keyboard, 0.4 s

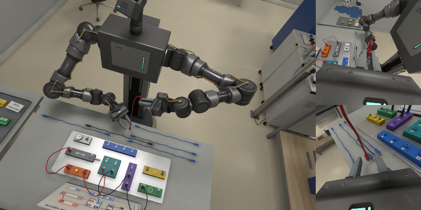R -19 1095 536, 63 50 -59, -69 0 -73, 39. L 46 773 515, -81 46 36, 41 0 91, 12. Base. Camera 1986, 13 83 54, 99 -16 0

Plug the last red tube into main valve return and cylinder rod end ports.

R> d4 f1 s4 L> x12
